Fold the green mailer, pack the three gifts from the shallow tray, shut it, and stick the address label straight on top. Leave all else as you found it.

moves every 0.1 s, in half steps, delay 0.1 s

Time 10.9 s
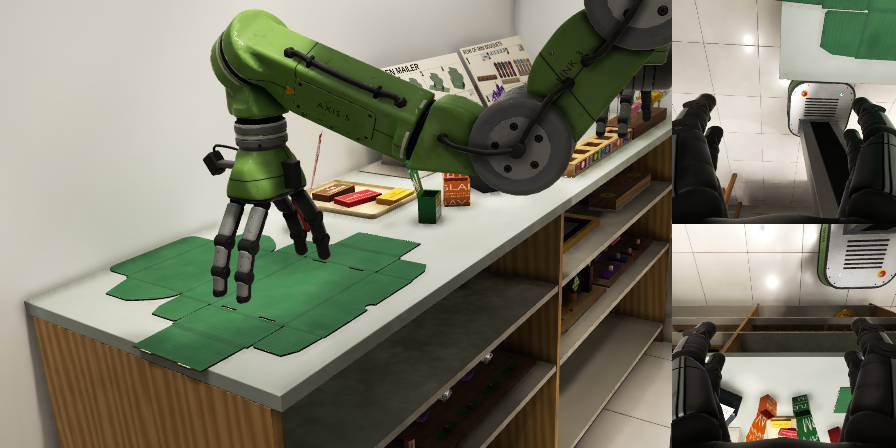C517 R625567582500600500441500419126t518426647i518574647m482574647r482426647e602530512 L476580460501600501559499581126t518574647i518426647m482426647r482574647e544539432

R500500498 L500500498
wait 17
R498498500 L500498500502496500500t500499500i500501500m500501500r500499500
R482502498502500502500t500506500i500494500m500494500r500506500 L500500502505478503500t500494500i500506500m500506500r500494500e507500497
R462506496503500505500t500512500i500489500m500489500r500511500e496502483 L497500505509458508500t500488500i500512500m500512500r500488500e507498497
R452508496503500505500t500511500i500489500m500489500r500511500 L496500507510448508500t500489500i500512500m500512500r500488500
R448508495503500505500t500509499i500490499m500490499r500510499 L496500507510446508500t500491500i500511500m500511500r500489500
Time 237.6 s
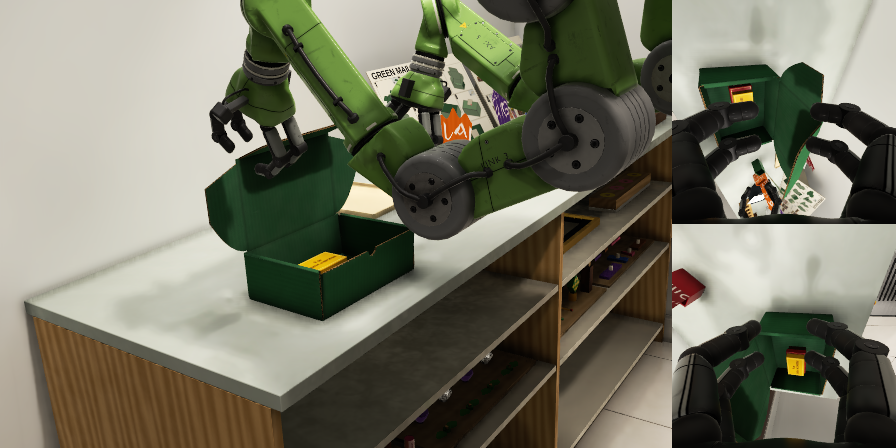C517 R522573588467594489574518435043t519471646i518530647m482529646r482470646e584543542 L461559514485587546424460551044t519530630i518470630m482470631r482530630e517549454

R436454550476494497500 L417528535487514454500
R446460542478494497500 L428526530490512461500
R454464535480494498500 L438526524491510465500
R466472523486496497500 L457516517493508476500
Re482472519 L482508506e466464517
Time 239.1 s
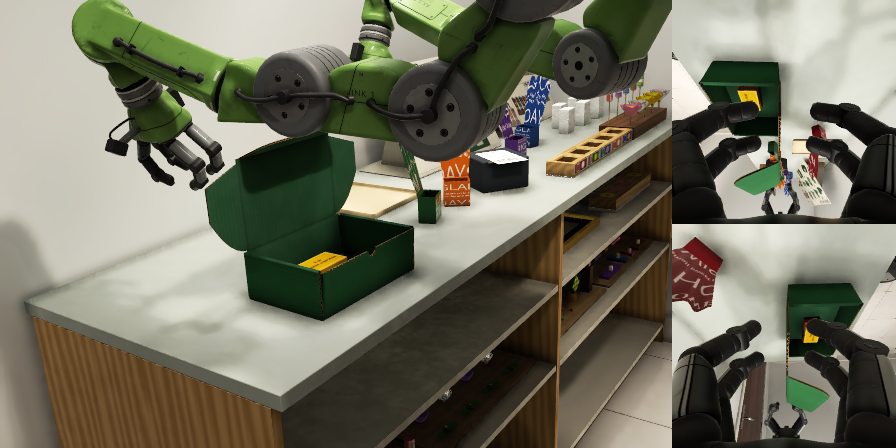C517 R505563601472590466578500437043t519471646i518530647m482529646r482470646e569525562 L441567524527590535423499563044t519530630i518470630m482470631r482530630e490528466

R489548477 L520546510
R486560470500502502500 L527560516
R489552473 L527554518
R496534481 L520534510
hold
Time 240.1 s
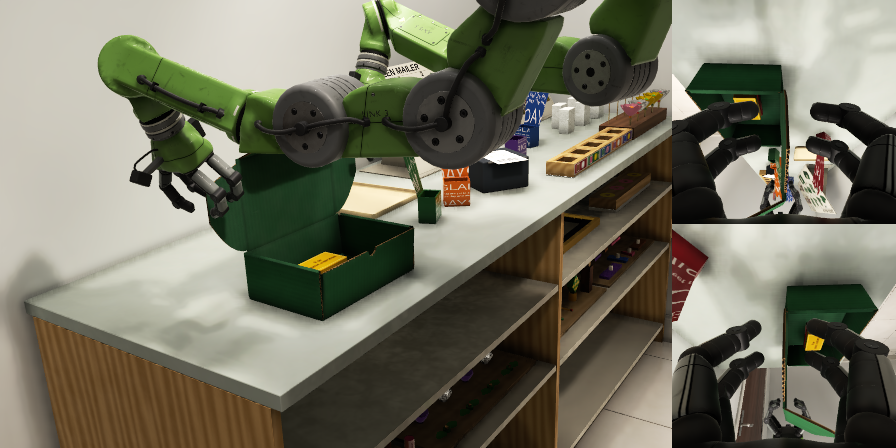C517 R502575595471590466577501436043t519471646i518530647m482529646r482470646e570535558 L446579527527590535423499563044t519530630i518470630m482470631r482530630e495537466

hold
R502498498t500505500i500495500m500496500 Li500505500m500505500r500495500
Rt500505500i500495500m500496500r500504500 Lt500498500i500505500m500505500r500495500
Rt500505500i500495500m500496500r500504500 Li500505500m500505500r500495500
Rt500505500i500495500m500496500r500504500 Lt500498500i500505500m500505500r500495500
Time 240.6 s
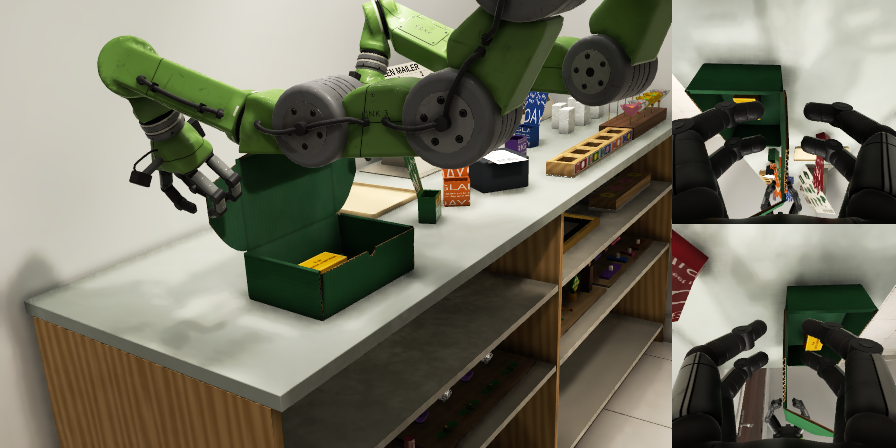C517 R502575595471590466577501436029t519478646i518524647m482524646r482476646e570535558 L446579527527590535423499563031t519524630i518477630m482477631r482523630e495537466

Rt500504500i500495500m500496500r500504500 Lt500497500i500505500m500505500r500495500
Rt500504500i500495500m500496500r500504500 Lt500497500i500505500m500505500r500495500
Rt500504500i500495500m500496500r500504500 Lt500496500i500505500m500505500r500495500
Rt500504500i500495500m500496500r500504500 Lt500496500i500505500m500505500r500495500
Rt500504500i500495500m500496500r500504500 Lt500496500i500505500m500505500r500495500
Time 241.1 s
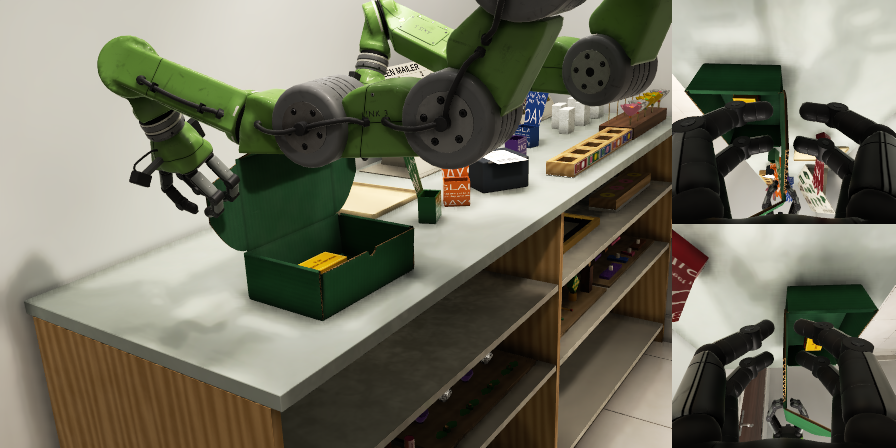C517 R502575595471590466577501436015t519485646i518516647m482519646r482482646e570535558 L446579527527590535423499563019t519519631i518484630m482484631r482516630e495537466

Rt500504500i500495500m500496500r500504500 Lt500496500i500505500m500505500r500495500
Rt500504500i500495500m500496500r500504500 Lt500496500i500505500m500505500r500495500
Rt500504500i500495500m500496500r500504500 Lt500496500i500505500m500505500r500495500
Rt500504500i500495500m500496500r500504500 Lt500496500i500505500m500505500r500495500
Rt500504500i500495500m500496500r500504500 Lt500496500i500505500m500505500r500499500
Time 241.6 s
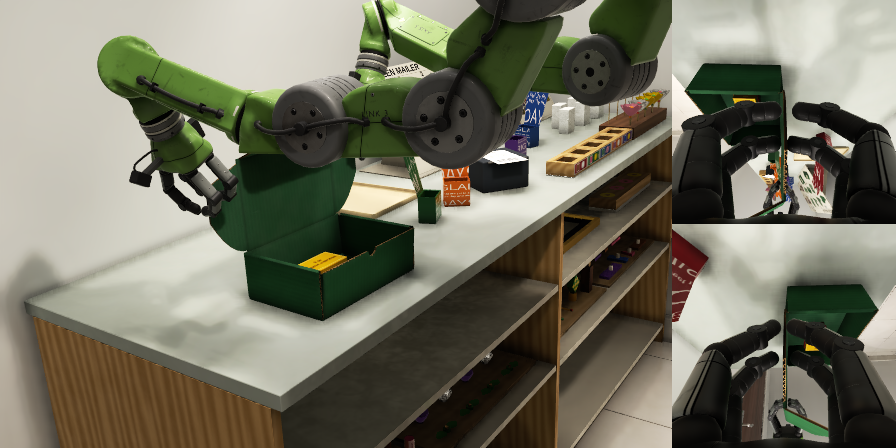C517 R502575595471590466577501436002t519491646i518509647m482513646r482487646e570535558 L446579527527590535423499563006t519513631i518491630m482491631r482509631e495537466

Rt500504500i500496500m500496500r500504500 Lt500495500i500504500m500501500r500501500
Rm500496500r500504500 Lt500495500m500500499
Rm500496500r500505500 Lt500495500
Ri500497499m500496500r500499500 Lt500500499i500502499m500503499r500498499
Rt500503499i500495498m500498499r500503499 L502498498t500497497i500507496m500508496r500493496
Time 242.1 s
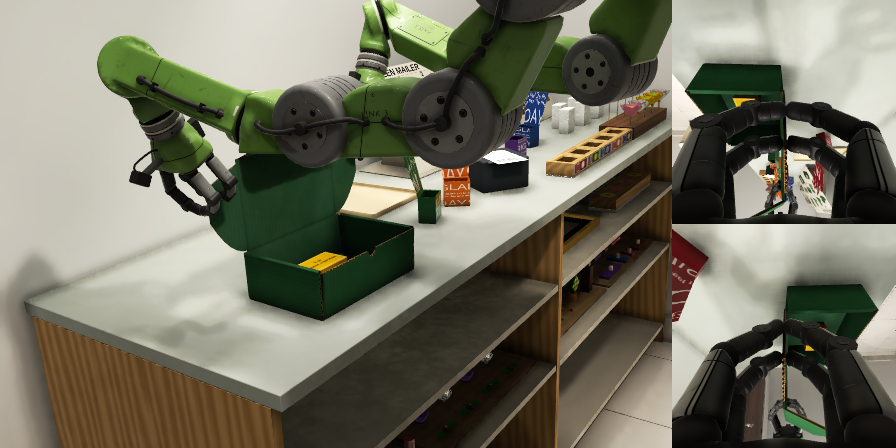C517 R502575595471590466577501436000t519494647i518507648m482508647r482492647e570535558 L446579527527590535423499563000t519507631i518494631m482492631r482510631e495537466

Rt500508496i500487494m500491495r500511495 Lt500494495i500512492m500513493r500488493
Rt500514493i500479489m500483491r500520490 Lt500491493i500515489m500515489r500484490
Rt500518490i500474484m500478487r500524486 Li500514490m500515490
Ri500474485
Rm500478488 L503494497i500513491
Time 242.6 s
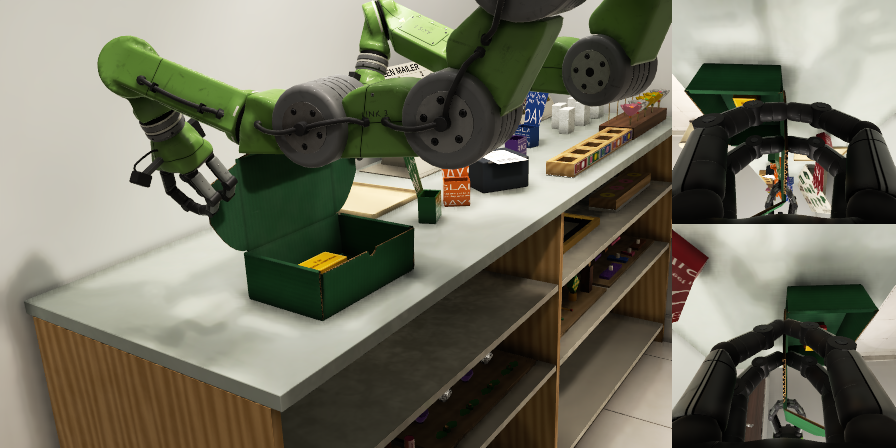C517 R502575595471590466577501436000t519495646i518505647m482507645r482493646e570535558 L446579527527590535423499563000t519507629i518497629m482494630r482509630e495537466

L503492497
L503494497t500492495
hold
hold
R508500491500516500500 L509498494502486498500
R516500483500530502500e526530473 L519498490502470498500
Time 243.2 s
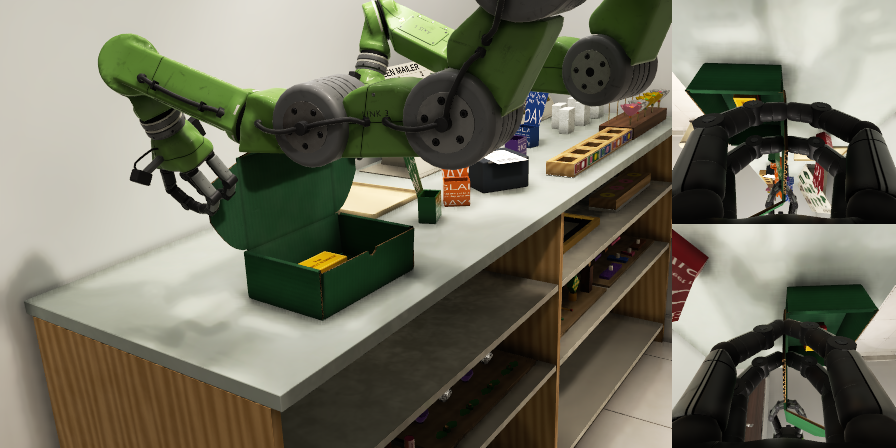C517 R502575595471590466577501436000t519495646i518505647m482507645r482493646e571536557 L446579527527590535422499563000t519507629i518497629m482494630r482509630e496538466

R521498478497538503500 L524498485502462498500
R520498476497538503500r500522488 L526498485504462499500
R517500477498538502500 L523498487504462499500
R515502477498538502500 L522498490502462498500
R511502476497538503500 L522498494503462497500
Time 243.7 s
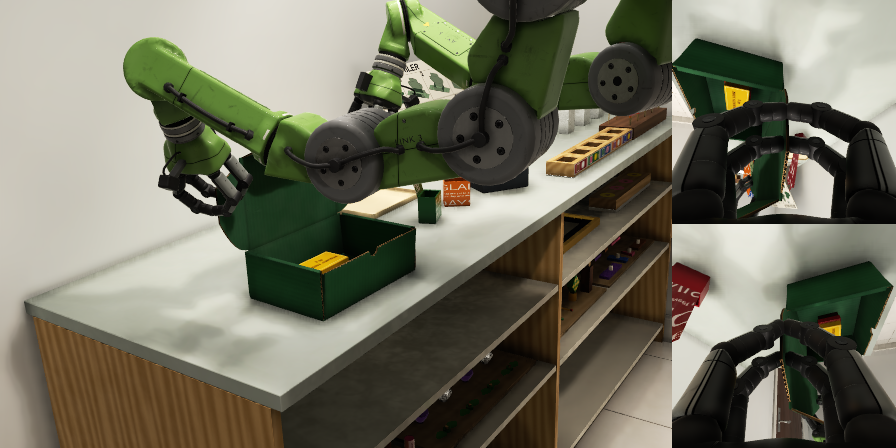C517 R507575591459589478551501414000t519495646i518505647m482506645r482493646e579547547 L451579524514588545406498533000t519507629i518497629m482494631r482509631e506550459

R508502473497538503500 L523498497505462497500r500485490
R506500471498538502500 L523498497504462499500
R506500471498536502500r500523487 L525500499504462501500
R506500471499538504500 L526500502504462501500
R504502470499538506500 L526500502504462499500
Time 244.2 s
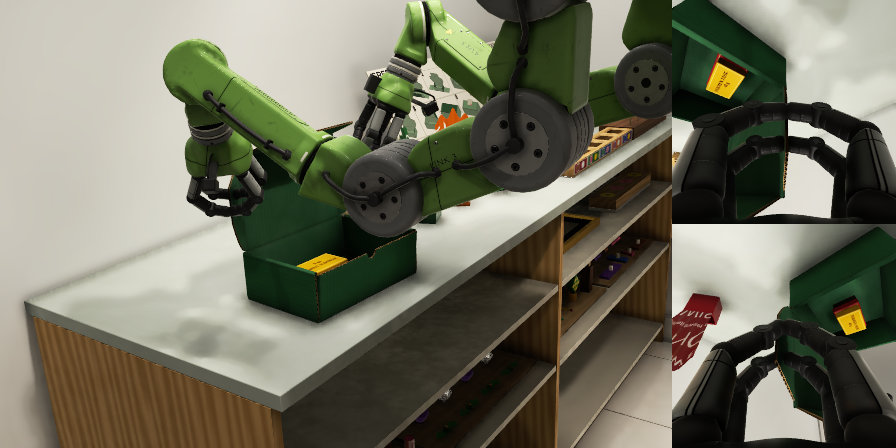C517 R509575585452587492519501402000t519495646i518505647m482506645r482492646e586555537 L456579522498587549400498499000t519507629i518497629m482495630r482509630e517558454

R502502472499536506500r500524487 L526500503506462499500
R500502473500536508500 L525502505508464502500
R496504472502536511500 L525502507509464504500m500514490
R494504470501536513500 L525502509511464504500
R494504470501536513500 L524502511513466505500
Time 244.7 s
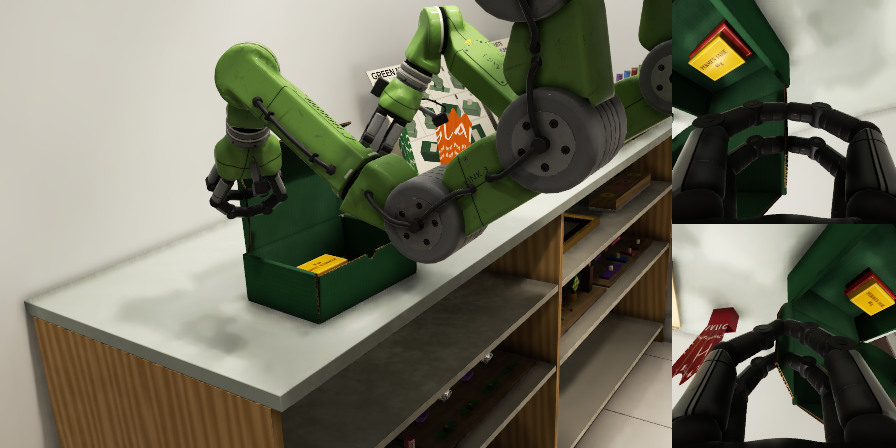C517 R510576579446584510485502401000t519496646i518505647m482505645r482492646e593562526 L461579523480583551406498466000t519507629i518497629m482495630r482510631e528565450

R494504470501534515500 L524502511513466507500
R492504470503534515500 L524502513512466509500
R492506470505534513500 L526504514512466509500
R492508470507534514500 L526506512512466509500
R493508468509534514500 L527506510512466511500
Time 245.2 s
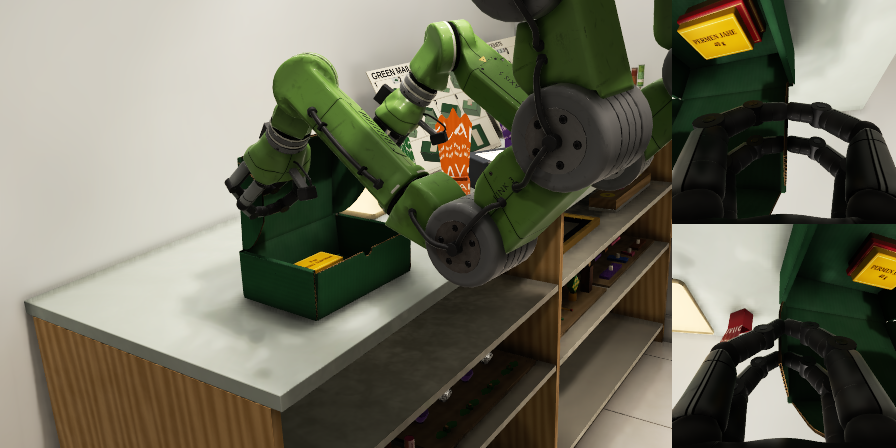C517 R508577573443577530454501411000t519496646i518506647m482505645r482492646e601567517 L466580526459576550422499438000t519507629i518497629m482495630r482510631e539570445

R495508468509536514500t500516491 L527506510512466513500
R496510471511532515500 L527508510512468513500
R509524469514522519500 L531520500517478518500
R523538468521510525500 L535530489521490527500
R531546470525502528500 L537536481522498531500
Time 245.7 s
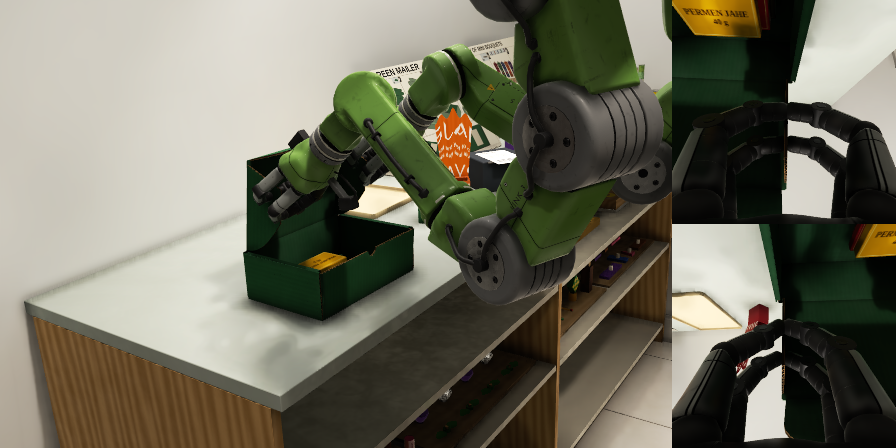C517 R508580566444564553432501427000t519496646i518505647m482505645r482492646e613572512 L472583526438564545441500419000t519507629i518497629m482495630r482510631e548574434

R530550474527500528500 L533540480522500533500
R527552479527498528500 L527546481523500534500
R525554481525498528500 L522550482522502531500
R515540487517498518500 L516536491514504519500
R506520493
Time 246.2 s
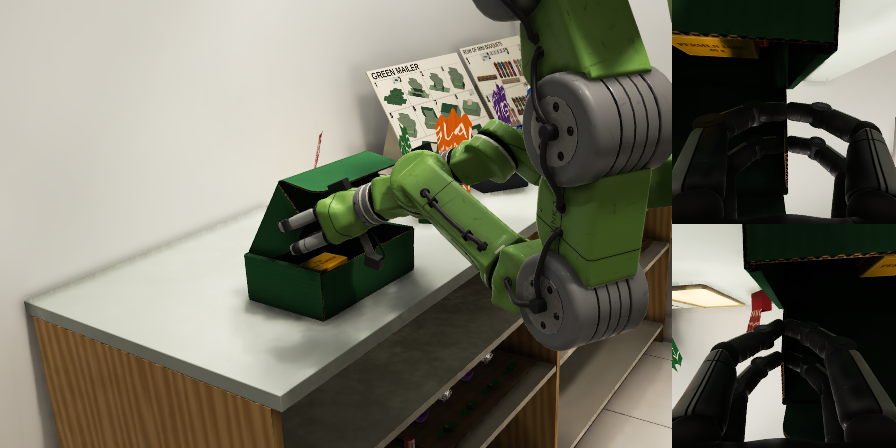C517 R516591561432536564431500427000t519496646i518505647m482505645r482492646e634573510 L478593521424536554442500418000t519507629i518497629m482495630r482510630e556576416

R500508498502498500500
hold
hold
R500504500
Lt500500499i500503497m500504496r500493496
Lt500515503i500484503m500486502r500511502
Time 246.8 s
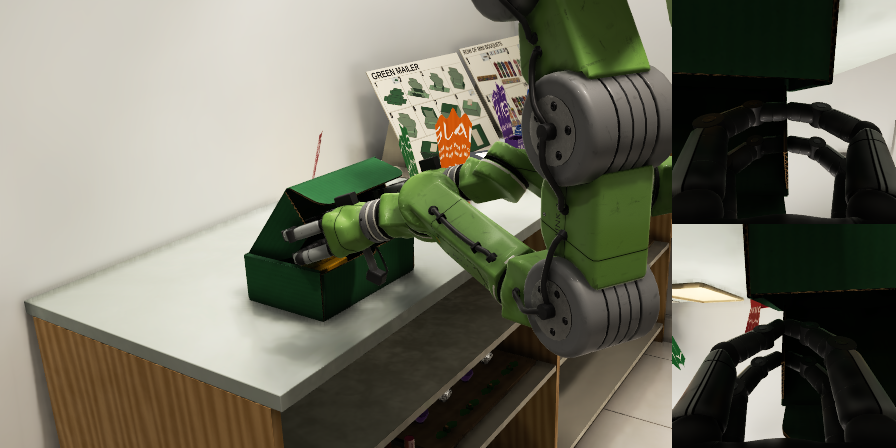C517 R516592560431533564432500427000t519496646i518505647m482505645r482492646e634573510 L478594521424534555442501419000t519507629i518497629m482495630r482510631e556576415

Lt500524504i500471504m500472503r500523503
Lt500523504i500471505m500471504r500526503
Li500481502m500481502r500522501
Lr500509500
Lt500502500m500498500r500501500
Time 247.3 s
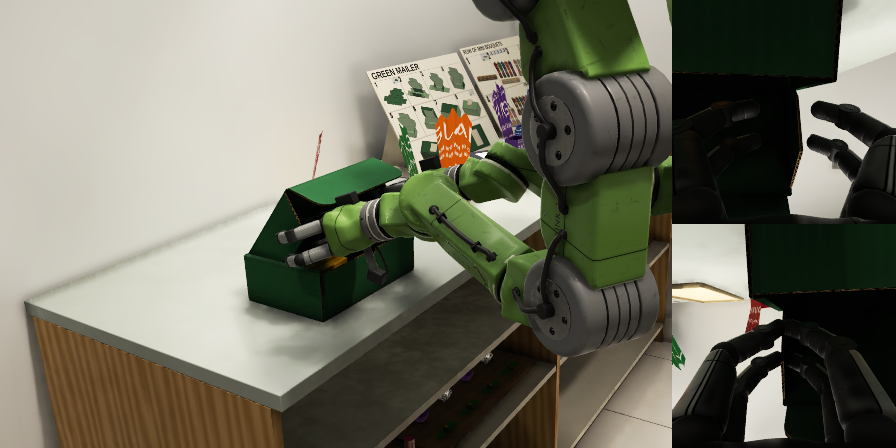C517 R516592560431533564432500427000t519496646i518505647m482505645r482492646e634573510 L479594522424534555441500419050t519533634i518467634m482467634r482536634e556576416

L500500498r500497500
hold
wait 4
L503498495
L529486467496502501500
L556472438489504502500
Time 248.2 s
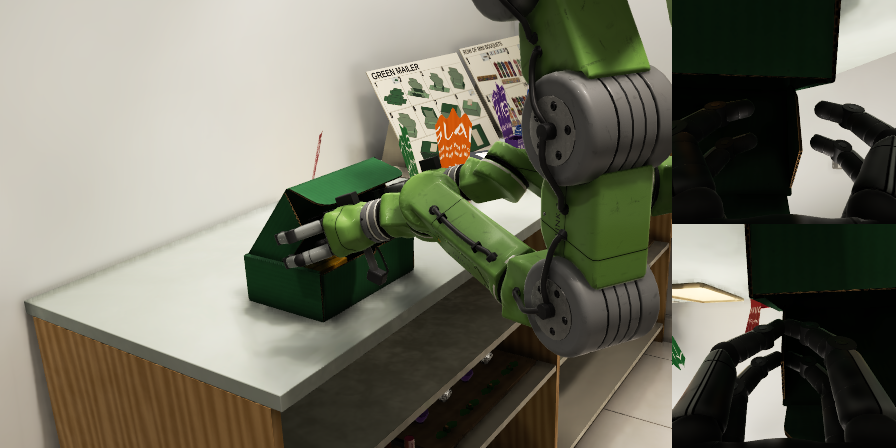C517 R516592560431533564432500427000t519496646i518505647m482505645r482492646e634573510 L479593520424534555441500419053t519534634i518466634m482466634r482535634e556575412

L558458422472512504500
L545448424454522506500
L536446438445530507500
L532448458444534504500
L521450488445536500500
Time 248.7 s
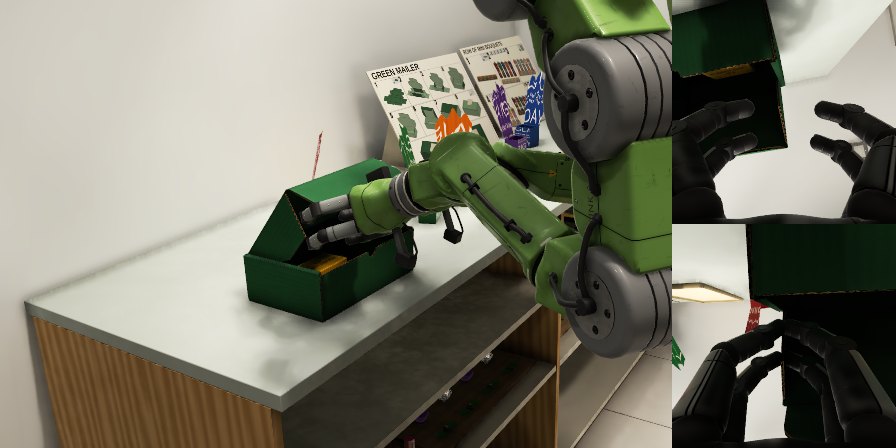C517 R516592560431533564432501427000t519496646i518505647m482505645r482492646e634573510 L492582503432549554429472435053t519534634i518466634m482466634r482535634e561566399

L511450515446540497500
L502452537448542493500
L500456549449542489500
L498454555449540489500
L500454557449540489500
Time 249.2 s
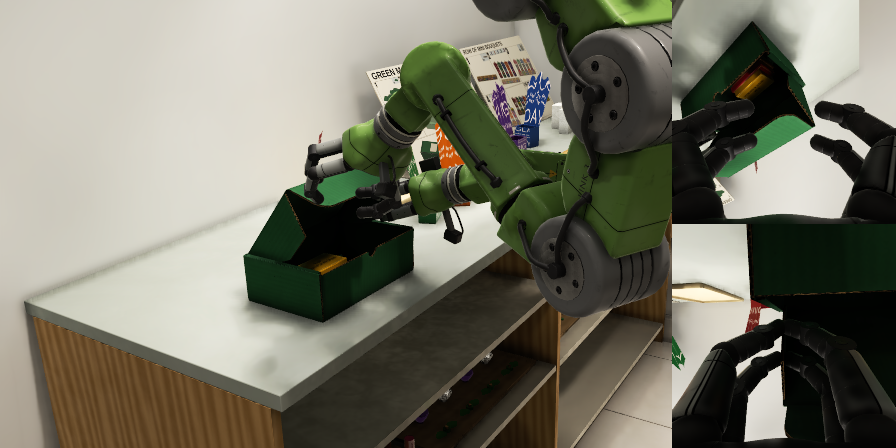C517 R516592560431534564432501427000t519496646i518505647m482505645r482492646e634573510 L495571509453575546412455482053t519534634i518466634m482466634r482535634e552563426

L502458560449542489500
L503464562452544488500
L505482573456546486500
L508504586460548485500e451446614
L512524597465550484500
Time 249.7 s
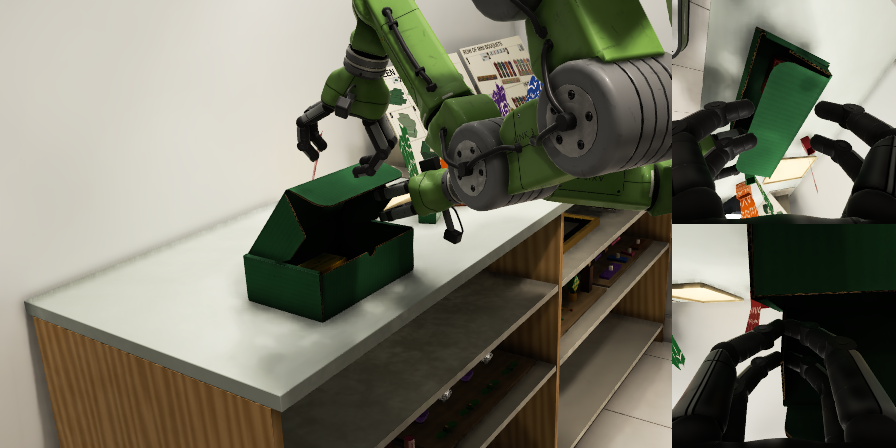C517 R516592560431533564432501427000t519496646i518505647m482505645r482492646e634573510 L496564526475594522412468535053t519534634i518466634m482466634r482535634e538544456

L514532597469548483500
L511524562482532488500
L506512522
hold
L501500494502500500500
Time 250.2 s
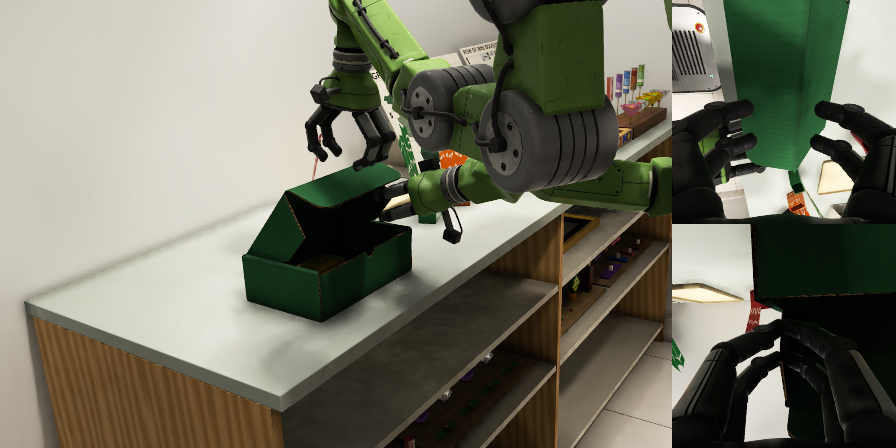C517 R516593561431534564432501427000t519496646i518505647m482505645r482492646e634573510 L499569542488599509423485562053t519534634i518466634m482466634r482535634e533538471

hold
hold
hold
hold
L500502498
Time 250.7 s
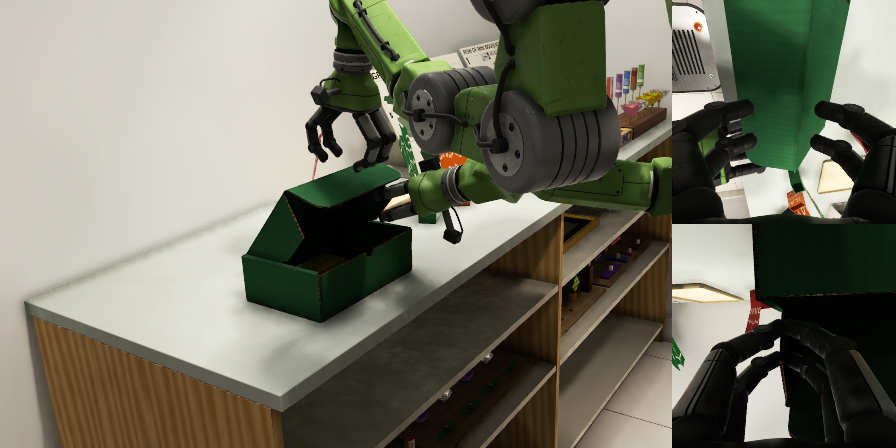C517 R516593561431534564432501427000t519496646i518505647m482505645r482492646e634573510 L499569542488599510423485562053t519534634i518466634m482466634r482535634e533538471

L498502498
hold
hold
hold
Rt500513493i500479488m500483491r500520489 L500512498498500498500
Rt500497498i500497495m500500497r500503496 L501526496
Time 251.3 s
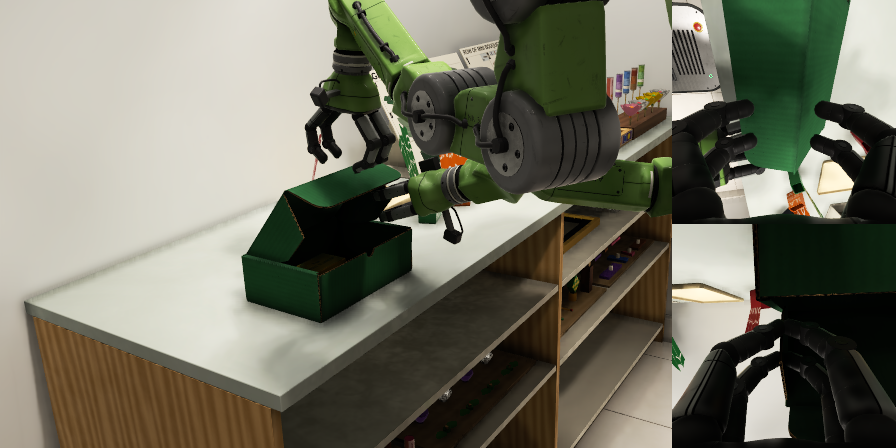C517 R516593561431534564432501427000t519496646i518505647m482505645r482492646e634573510 L499569542488599510423485562053t519534634i518466634m482466634r482535634e533538471

Rt500480500i500518499m500519501r500484500 L501532496498500498500
Rt500476501i500526501m500525502r500477501 L501528496499500496500
Rt500479501i500524502m500524502r500475501 L500516498498500498500
Rm500513501r500487501
Rm500504500r500496500 L502502498
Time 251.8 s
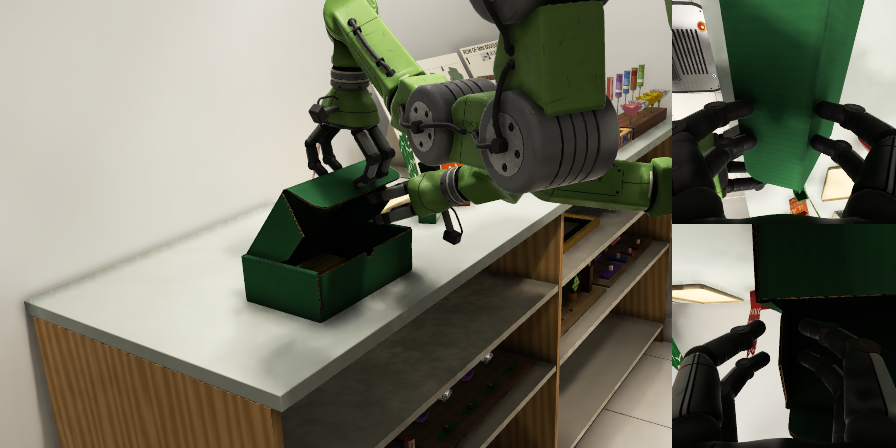C517 R515593561431534564432501427041t519471646i518528647m482529646r482470646e634573510 L499576542491599508423488562054t519535634i518466634m482466634r482535633e533541471

R508496493
R533492470500500498500
R561488456501496494500
R562486487503488478500 Lt499499500r500500501
R548486533504480462500
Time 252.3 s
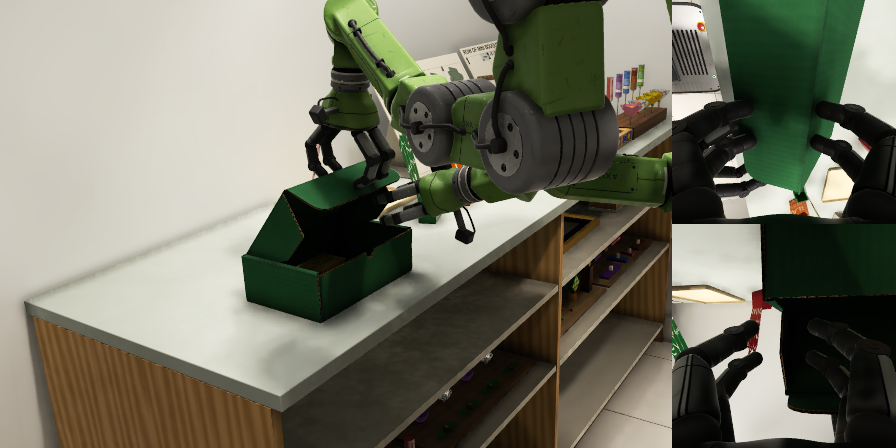C517 R524591555431536563434504425046t519469646i518531646m482531646r482468646e644569510 L499576542491599508423488562054t519535634i518466634m482465634r482535633e533541471

R531482558505476456500 Lr500499501
R522480560507472459500 Lt500498500r500499500
R510480557507470457500
R494484556510464455500
R474484554509458457500
